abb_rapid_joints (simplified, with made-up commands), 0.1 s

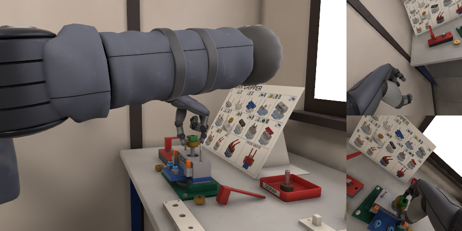R joints 97 27 -95 101 58 -98 108, 580 -114 127, 4 1 -100, 81 -58 3, 22, tips 14 21 124, 14 71 125, 6 45 63, -10 42 56, -22 41 51. L joints 46 66 -23 117 65 -88 29, 510 341 172, 0 0 -100, -100 9 0, 24, tips 15 -20 124, 15 -74 126, 6 -43 74, -10 -40 66, -22 -39 59. Torso joints 580. Base. Camera -73 -542 308, 79 60 -15, 60 -80 0
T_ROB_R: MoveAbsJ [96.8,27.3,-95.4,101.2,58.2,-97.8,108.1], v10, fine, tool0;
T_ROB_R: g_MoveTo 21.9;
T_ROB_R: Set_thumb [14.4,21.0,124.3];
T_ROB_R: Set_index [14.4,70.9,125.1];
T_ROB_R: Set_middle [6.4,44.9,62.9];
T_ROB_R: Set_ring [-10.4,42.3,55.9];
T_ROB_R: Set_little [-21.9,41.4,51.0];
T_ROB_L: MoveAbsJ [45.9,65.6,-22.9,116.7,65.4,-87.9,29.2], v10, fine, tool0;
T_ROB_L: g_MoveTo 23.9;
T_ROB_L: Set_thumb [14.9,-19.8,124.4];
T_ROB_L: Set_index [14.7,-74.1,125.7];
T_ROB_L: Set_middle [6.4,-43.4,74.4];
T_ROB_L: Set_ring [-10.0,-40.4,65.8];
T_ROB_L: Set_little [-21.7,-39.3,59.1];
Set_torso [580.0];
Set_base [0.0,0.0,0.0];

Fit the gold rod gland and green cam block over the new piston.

T_ROB_R: MoveAbsJ [96.0,27.9,-95.5,102.0,57.1,-96.9,109.0], v40, fine, tool0;
T_ROB_R: g_MoveTo 6.9;
T_ROB_R: Set_thumb [16.2,41.8,119.3];
T_ROB_R: Set_index [17.6,50.5,119.4];
T_ROB_R: Set_middle [6.4,44.3,62.8];
T_ROB_R: Set_ring [-10.7,42.5,55.6];
T_ROB_R: Set_little [-21.3,41.2,51.4];
T_ROB_L: MoveAbsJ [45.8,65.7,-22.9,116.7,65.5,-87.8,29.2], v10, fine, tool0;
T_ROB_L: Set_thumb [15.0,-19.8,124.4];
T_ROB_L: Set_index [14.5,-74.2,125.7];
T_ROB_L: Set_middle [6.4,-43.4,74.5];
T_ROB_L: Set_ring [-10.1,-40.1,65.4];
T_ROB_L: Set_little [-21.4,-39.3,59.1];
